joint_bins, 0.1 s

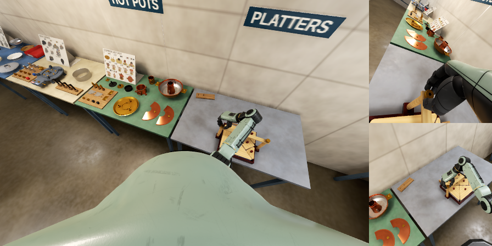R joints 43 28 74 37 -95 -77, 573 -294 1003, 0 0 -100, 77 64 0, 18, tips 19 36 148, 31 73 149, 9 73 149, -14 51 67. Torso joints 826. Base. Camera 99 -1 1792, 54 -1 -84, -1 -100 0

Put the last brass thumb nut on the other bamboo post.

128 122 138 123 136 147 7 128 128 128 128 128 128 128 128 128 128 128 128 128 128 128 128
